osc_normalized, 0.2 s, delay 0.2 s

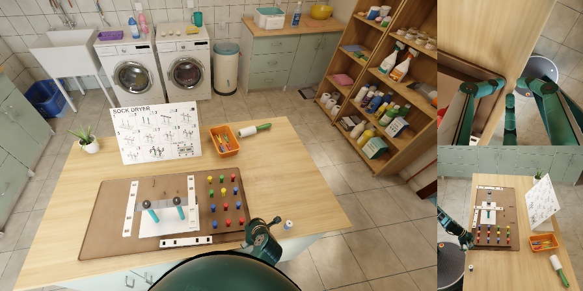R 354 -113 879, 6 1 -100, -99 -9 -6, 27, tips 0 -21 152, 19 11 152, -19 11 152. Base. Head 5 49. Camera 107 8 1735, 66 5 -75, 8 -100 0

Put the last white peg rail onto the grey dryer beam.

[0.013, -0.091, 0.000, 0.000, 0.000, 0.000, 0.62, 0.000, -0.006, 0.003, 0.000, 0.000, 0.000, 0.000, 0.000, 0.000, 0.000, 0.000, 0.003, 0.000, 0.000]
